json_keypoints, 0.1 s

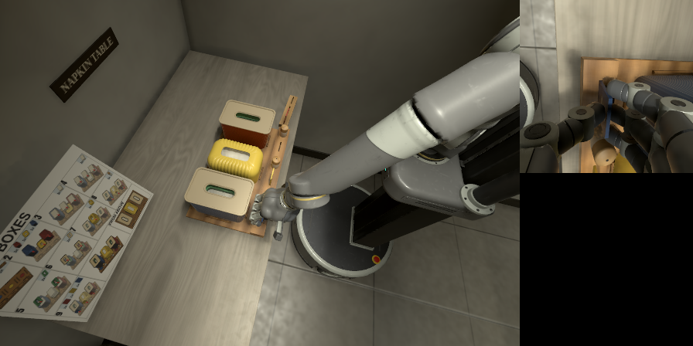R 492 296 87, 31 0 -95, 95 4 31, 0, tips 0 -13 176, 30 9 178, 0 10 178, -30 8 178. Base. Camera 490 553 836, 7 -48 -88, -96 -26 7
{"arm": {"points": [454.8, 296.0, 201.0, 482.7, 295.9, 83.9, 501.7, 296.7, 90.1], "thumb": [0.0, -12.8, 175.5], "index": [30.3, 9.0, 177.6], "middle": [0.0, 10.1, 178.5], "ring": [-30.3, 7.9, 178.2]}, "base": [0.0, 0.0, 0.000]}

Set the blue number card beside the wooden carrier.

{"arm": {"points": [452.2, 296.3, 195.8, 484.2, 295.8, 79.8, 503.0, 296.7, 86.7], "thumb": [0.0, -7.5, 173.4], "index": [30.3, 5.1, 175.9], "middle": [0.0, 5.9, 177.0], "ring": [-30.3, 4.6, 177.1]}}
